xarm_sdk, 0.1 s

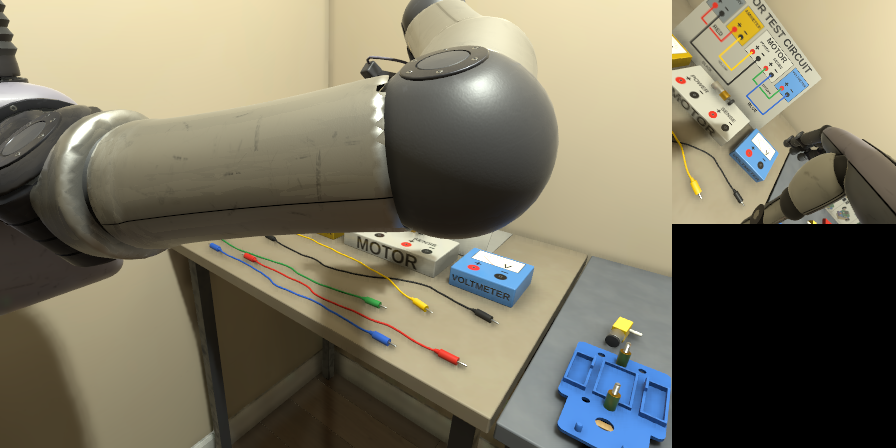R 504 -250 260, 0 0 -100, 100 0 0, 81, tips 13 -10 103, 18 89 104, 3 89 105, -11 90 102. Base. Camera -16 -505 404, 68 61 -39, 67 -74 1
arm.set_servo_cartesian([503.7, -249.6, 259.5, -179.9, -0.1, 90.0])
arm.set_gripper_position(850)
arm.move_thumb(12.5, -10.3, 103.3)
arm.move_index(17.8, 89.0, 104.3)
arm.move_middle(3.3, 89.5, 105.3)
arm.move_ring(-10.6, 89.9, 102.2)
base.move(0.0, 0.0, 0.0)

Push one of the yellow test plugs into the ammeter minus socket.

arm.set_servo_cartesian([503.3, -250.1, 259.6, -180.0, -0.1, 90.0])
base.move(20.7, 36.7, 1.2)
